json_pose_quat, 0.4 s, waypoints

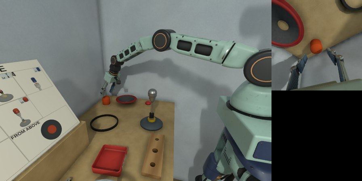R 768 -337 95, 43 -16 -89, 33 94 -1, 82. Base. Camera 316 494 455, 25 -90 -35, -97 -26 -1
{"arm": {"position": [0.768, -0.337, 0.095], "rotation": [0.231, 0.162, 0.958, -0.042], "gripper": 0.082}, "base": [0.000, 0.000, 0.000]}

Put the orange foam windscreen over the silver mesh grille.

{"arm": {"position": [0.780, -0.340, 0.047], "rotation": [0.233, 0.162, 0.958, -0.042]}}
